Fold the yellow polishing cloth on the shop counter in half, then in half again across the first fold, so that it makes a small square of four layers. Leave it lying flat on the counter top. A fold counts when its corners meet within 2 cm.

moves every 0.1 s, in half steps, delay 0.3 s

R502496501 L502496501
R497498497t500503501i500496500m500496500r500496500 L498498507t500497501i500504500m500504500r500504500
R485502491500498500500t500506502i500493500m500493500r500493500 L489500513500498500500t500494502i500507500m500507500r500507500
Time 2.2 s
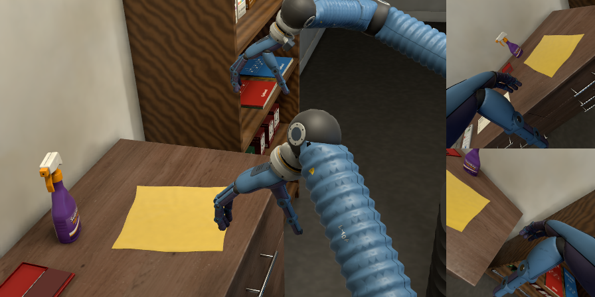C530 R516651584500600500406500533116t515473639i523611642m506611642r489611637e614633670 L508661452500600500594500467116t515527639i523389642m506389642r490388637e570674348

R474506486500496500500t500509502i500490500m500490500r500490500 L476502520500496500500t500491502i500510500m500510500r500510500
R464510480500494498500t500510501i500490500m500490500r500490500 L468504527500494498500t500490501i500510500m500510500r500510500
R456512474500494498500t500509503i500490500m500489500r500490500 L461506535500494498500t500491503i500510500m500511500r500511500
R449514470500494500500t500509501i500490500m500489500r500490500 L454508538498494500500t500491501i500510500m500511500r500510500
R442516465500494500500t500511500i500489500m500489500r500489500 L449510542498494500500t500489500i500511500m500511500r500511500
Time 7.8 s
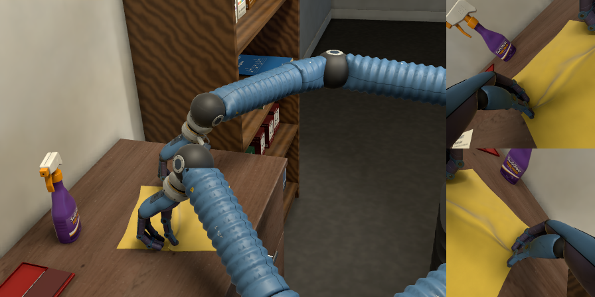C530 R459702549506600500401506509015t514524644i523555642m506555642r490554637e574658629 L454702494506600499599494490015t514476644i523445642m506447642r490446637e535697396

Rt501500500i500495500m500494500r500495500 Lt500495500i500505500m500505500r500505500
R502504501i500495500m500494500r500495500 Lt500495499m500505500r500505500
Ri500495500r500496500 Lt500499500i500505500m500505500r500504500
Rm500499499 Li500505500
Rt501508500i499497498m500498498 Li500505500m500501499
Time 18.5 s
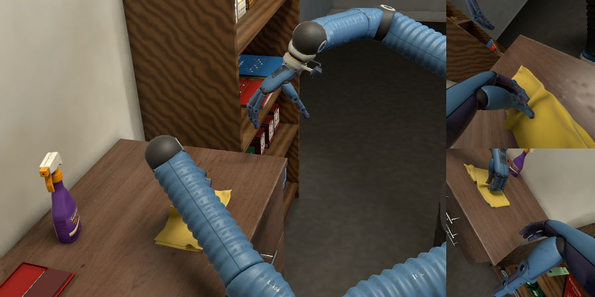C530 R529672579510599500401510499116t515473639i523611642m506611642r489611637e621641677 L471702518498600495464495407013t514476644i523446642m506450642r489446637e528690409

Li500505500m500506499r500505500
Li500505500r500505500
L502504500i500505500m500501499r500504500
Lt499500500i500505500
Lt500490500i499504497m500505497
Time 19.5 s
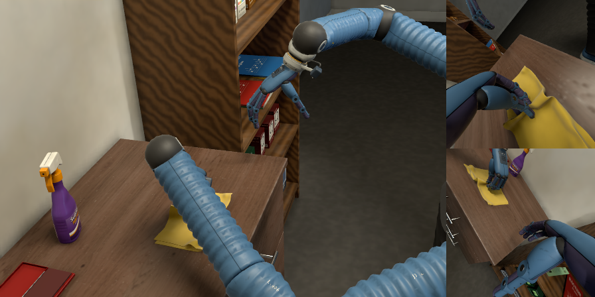C530 R529672579510599500401510499116t515473639i523611642m506611642r489611637e621641677 L471702519497600495464495407004t515476644i522458641m507456643r489458637e528690409

hold
Lt502471497i496512494
Lt502471497i497513494
L501494496496500501500
L497476486489498505500
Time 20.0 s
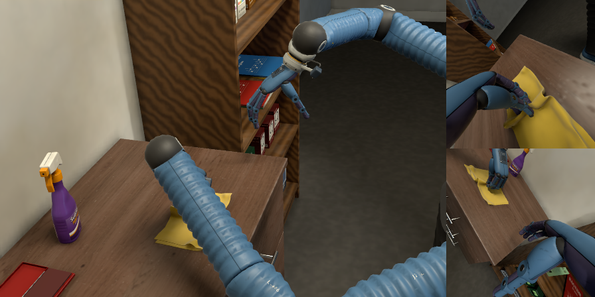C530 R529672579510599500401510499116t515473639i523611642m506611642r489611637e621641677 L471702518498600495464494407000t515473644i522458641m507458643r489458637e528690409

L493454471483498506500t502471497
L489432455481498507500
L484422444479498507500e492442500
L480422439479498507500t502471497e493440498
L480426437479498507500e495444497
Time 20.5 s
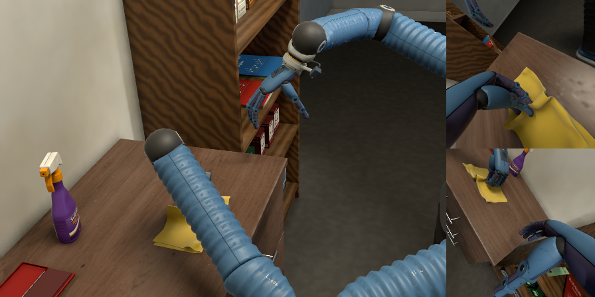C530 R529672579510599500401510499116t515473639i523611642m506611642r489611637e621641677 L469698515495599488465487407000t515473644i525459641m507457643r489458637e527686409

L479432435479498507500e499448494
L480440437479496507500e501438489
L485452448479496507500e505434486
L492468467483498506500e502444493
L497484486491500504500
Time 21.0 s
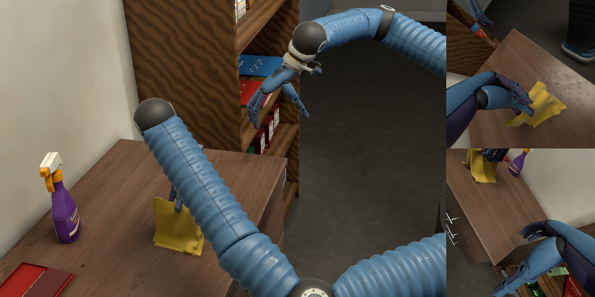C530 R529672579510599500401510499116t515473639i523611642m506611642r489611637e621641677 L464679498489595470468468411000t515472645i525459642m507457643r489458637e526671407

hold
hold
hold
hold
hold
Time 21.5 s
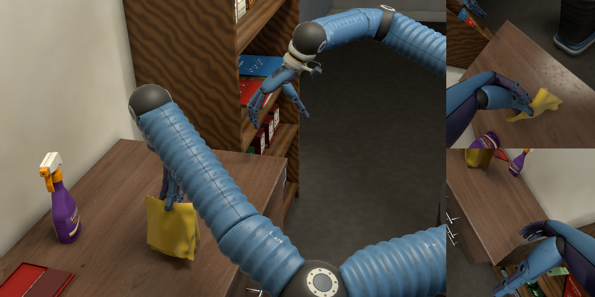C530 R529672579510599500401510499116t515473639i523611642m506611642r489611637e621641677 L461672489486590459471457415000t515472645i525459642m507457643r489458637e528660404

hold
hold
L507504513498500500500
L511512528494500501500
L517520543492500502500
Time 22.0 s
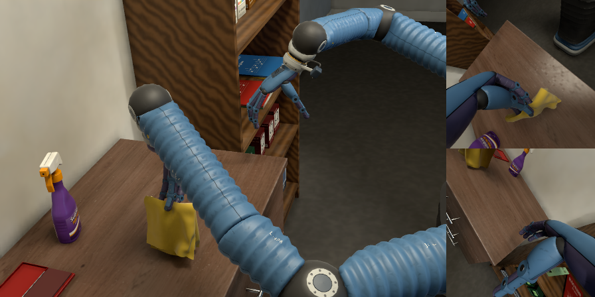C530 R529672579510599500401510499116t515473639i523611642m506611642r489611637e621641677 L461672489486590459471457415000t515472645i525459642m507457643r489458637e528660404

L522522556493500504500
L525522568495500503500
L529518573495500503500e484504551
L529514575492500502500e484498558
L529512575492500502500e486484557
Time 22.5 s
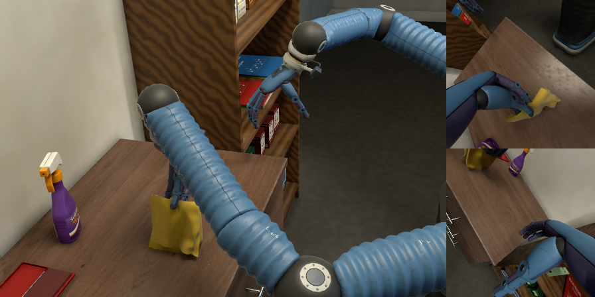C530 R529672579510599500401510499116t515473639i523611642m506611642r489611637e621641677 L463677497485588455472453417000t515472645i525459642m507457643r489458637e526661409

L528514578495500503500e488474552
L527512576495500503500e488480559
L528522571494500501500e489500561
L526532570494500501500
L525540566495500503500
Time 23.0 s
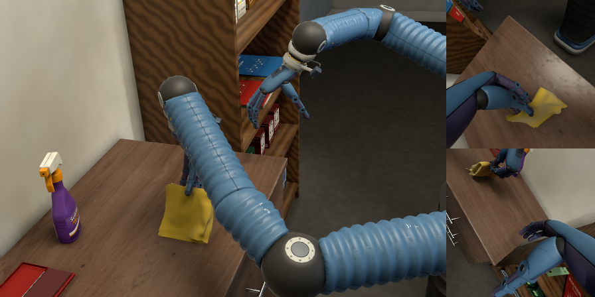C530 R529672579510599500401510499116t515473639i523611642m506611642r489611637e621641677 L470682517483585450473447420000t515472645i525459642m507457643r489458637e522658421

L524542564495500503500
L522536556495500503500
L521532550495500503500
L519530543495500503500e496508549
L515526535494500501500
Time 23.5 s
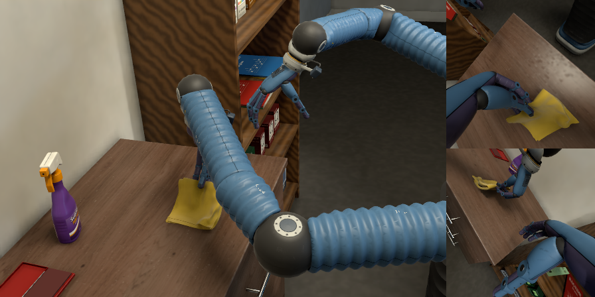C530 R529672579510599500401510499116t515473639i523611642m506611642r489611637e621641677 L476691535481581445475442423000t515472645i525459642m507457643r489458637e519659436

L511518526494500501500
L509514518495500503500
L506506509
L502500501
hold
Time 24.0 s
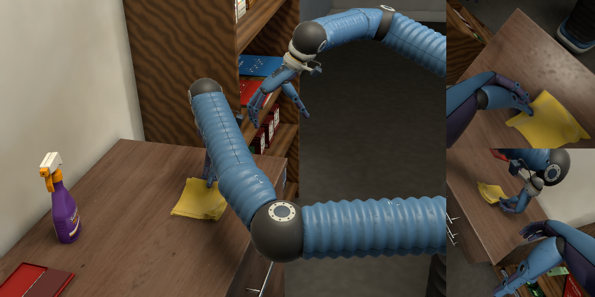C530 R529672580510599500401510499116t515473639i523611642m506611642r489611637e621641677 L480699546480577440476437426000t515472645i525459642m507457643r489458637e519661447

hold
hold
hold
L501498496
L500498494
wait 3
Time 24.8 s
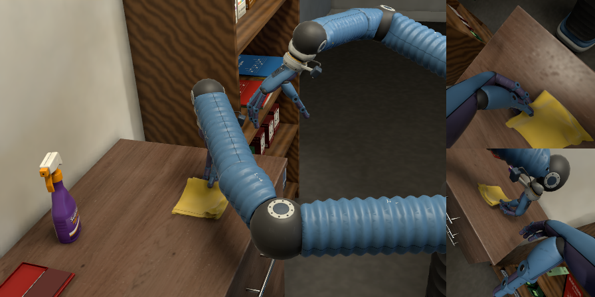C530 R529672580510599500401510499116t515473639i523611642m506611642r489611637e621641677 L480700547479576439477435427000t515472645i525459642m507457643r489458637e518661449

L502496500
Lt501480498i496505496m499503496r500495501
L504494499t500495500i498492500m499491499r500491500
L504492501501500498500t500505500i499483501m499488499r500486500
L506482509511500495500t500509500i500483500m499486499r500490499
L510470516521500493500t500502499i500496500m500497500r500497500
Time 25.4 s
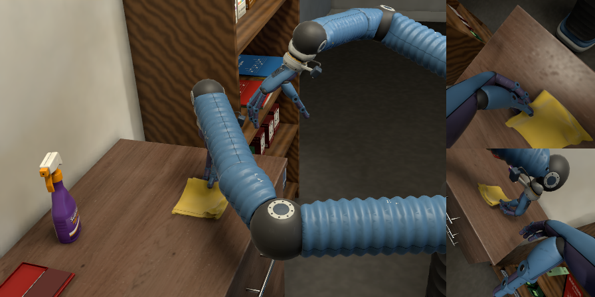C530 R529672580510599500401510499116t515473639i523611642m506611642r489611637e621641677 L480700547479576439477435427000t515471644i524457642m507455643r489455638e518661448

L518452520525500492500t500499499i500501500m500498500r500498500
L525436518525500492500t500502500i500499500m500497500r500495500
L530422505527500491500t500509500i500493500m500492500r500491500e501492479
L531416484527500491500t500512500i500490500m500490500r500490500e502490460
L526416463526500489500t500512499i500489500m500490500r500489500e503496448
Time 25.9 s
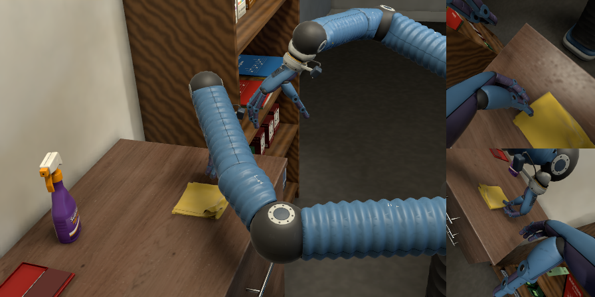C530 R529672580510599500401510499116t515473639i523611642m506611642r489611637e621641677 L483693552483585450473448419013t515472644i523444642m506444642r489444637e518662447

L520422450526500489500t500512499i500489500m500490500r500489500e505504439
L512432441526500489500t500512499i500489500m500490500r500489500
L505440439524500490500t500513498i500490500m500489500r500490500
L498458445524500490500t500512498i500490500m500489500r500490500
L496470458525500492500t500512498i500490500m500489500r500490500
